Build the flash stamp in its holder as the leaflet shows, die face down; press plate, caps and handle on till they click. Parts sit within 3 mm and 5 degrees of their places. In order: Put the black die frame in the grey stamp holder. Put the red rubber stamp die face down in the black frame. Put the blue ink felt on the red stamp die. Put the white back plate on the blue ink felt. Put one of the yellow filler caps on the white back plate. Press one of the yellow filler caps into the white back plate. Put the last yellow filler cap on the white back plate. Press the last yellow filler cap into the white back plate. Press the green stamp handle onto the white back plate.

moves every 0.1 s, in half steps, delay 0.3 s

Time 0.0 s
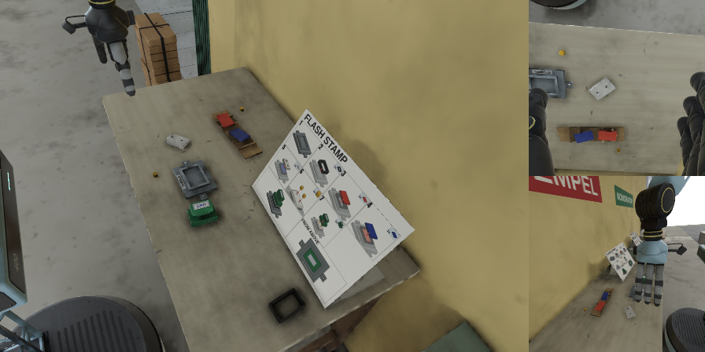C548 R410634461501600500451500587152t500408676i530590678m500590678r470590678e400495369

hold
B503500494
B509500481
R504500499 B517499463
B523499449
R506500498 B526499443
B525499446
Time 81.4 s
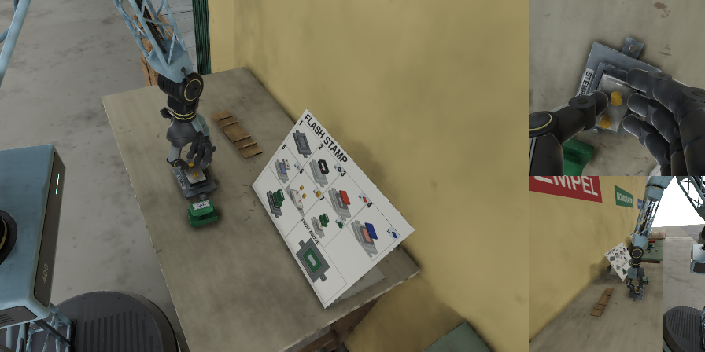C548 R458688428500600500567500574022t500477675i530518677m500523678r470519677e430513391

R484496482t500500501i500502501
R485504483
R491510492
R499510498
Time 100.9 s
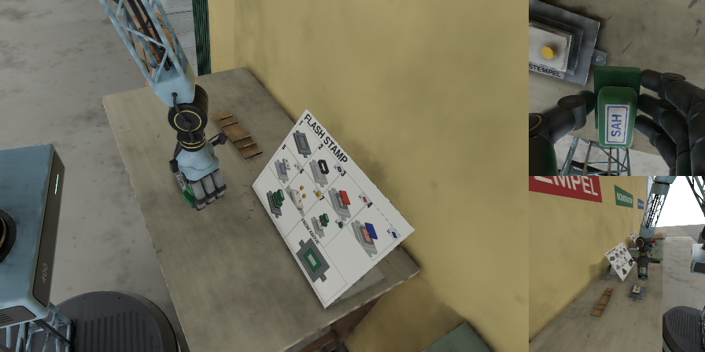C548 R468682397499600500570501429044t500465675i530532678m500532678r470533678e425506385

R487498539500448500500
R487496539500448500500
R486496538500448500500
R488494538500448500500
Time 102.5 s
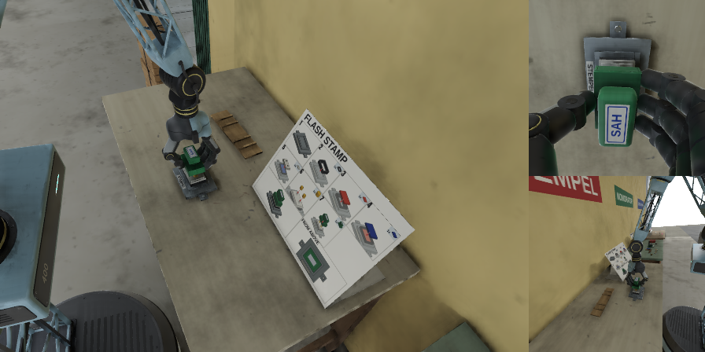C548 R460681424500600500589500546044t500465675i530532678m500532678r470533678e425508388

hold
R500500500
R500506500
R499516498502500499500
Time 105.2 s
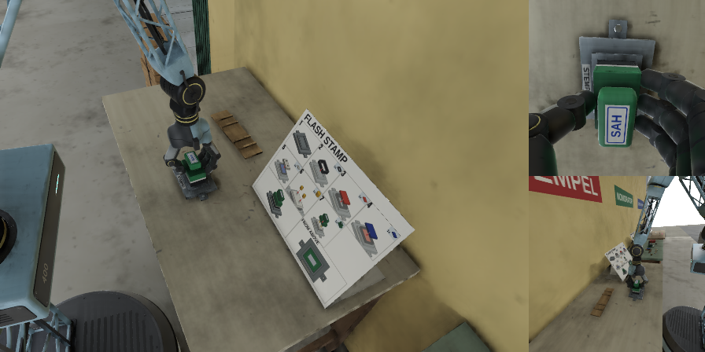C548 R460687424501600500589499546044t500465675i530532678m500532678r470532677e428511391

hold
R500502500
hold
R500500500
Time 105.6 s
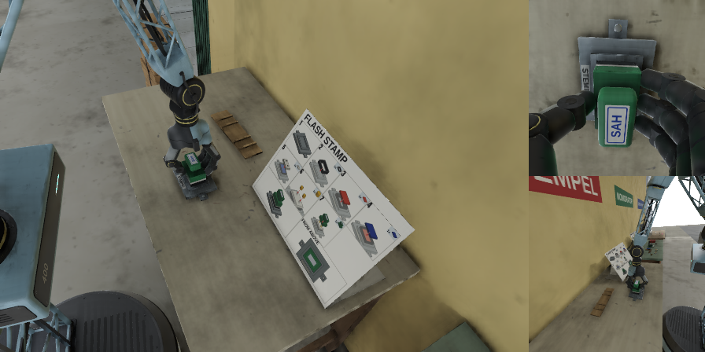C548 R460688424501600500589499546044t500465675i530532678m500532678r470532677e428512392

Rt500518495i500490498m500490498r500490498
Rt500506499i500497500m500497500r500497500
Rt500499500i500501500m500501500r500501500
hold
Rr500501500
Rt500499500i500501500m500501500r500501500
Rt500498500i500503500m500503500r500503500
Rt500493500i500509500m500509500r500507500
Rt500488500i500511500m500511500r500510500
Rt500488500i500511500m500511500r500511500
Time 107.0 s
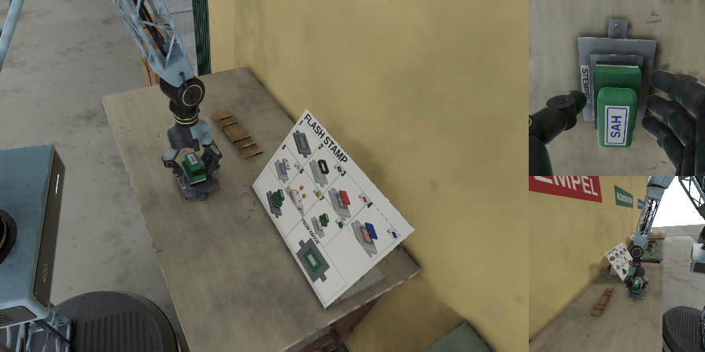C548 R460688424501600500589499546071t500451675i530545678m500546678r470545678e428512392

R502464499
R500440500
R500424500
R500420500
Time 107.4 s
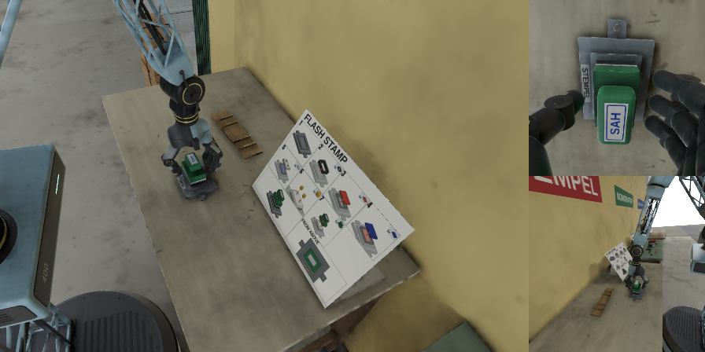C548 R460686424501600500589499546074t500450675i530547678m500548678r470547678e427512392

R499426498
R500438497
R502450499
R500464500
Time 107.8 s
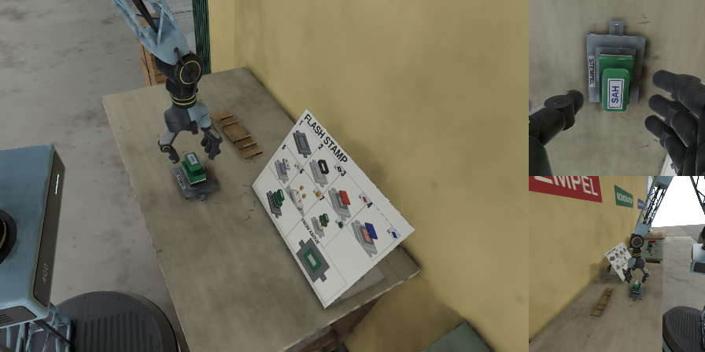C548 R460671424502600500589499546074t500450675i530547678m500548678r470548678e420503383

R500474500
hold
hold
hold
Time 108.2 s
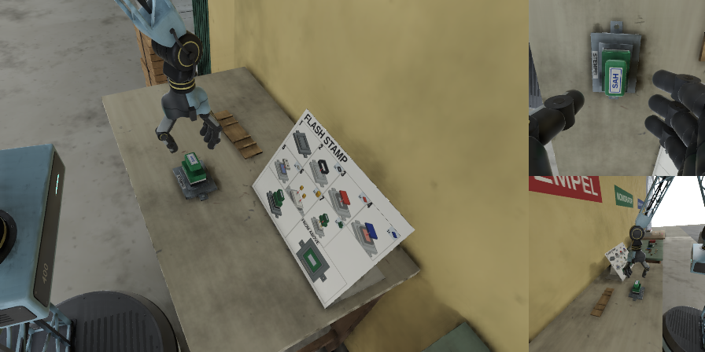C548 R460662424501600500589499546074t500450675i530547678m500548678r470548678e415497376

hold
R500498500
hold
hold
hold
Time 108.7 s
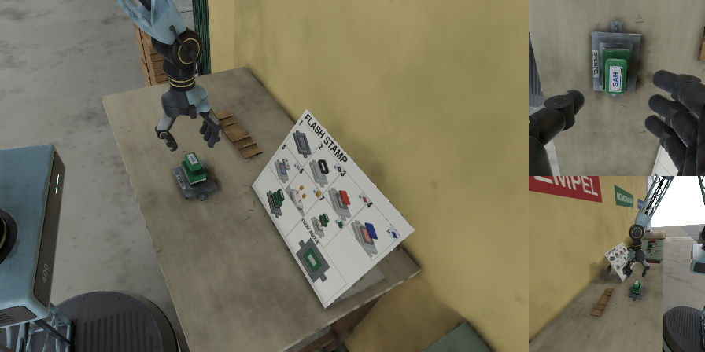C548 R460661424501600500589499546074t500450675i530547678m500548678r470548678e414497375

hold
hold
hold
hold
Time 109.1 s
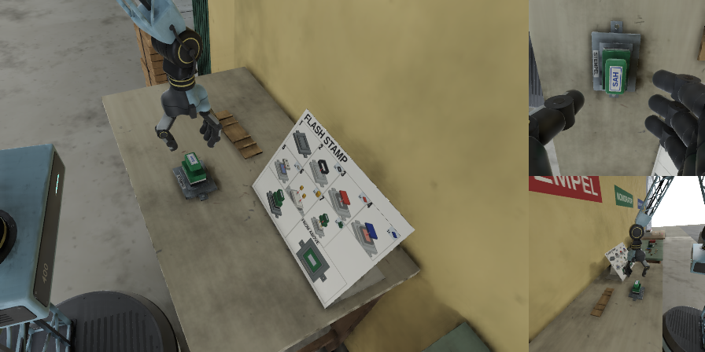C548 R460660424501600500589499546074t500450675i530547678m500548678r470548678e414497375

hold
hold
hold
hold
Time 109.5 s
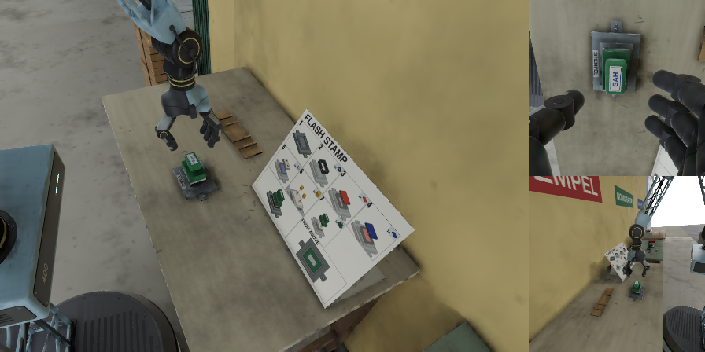C548 R460660424501600500589499546074t500450675i530547678m500548678r470548678e414497375

done
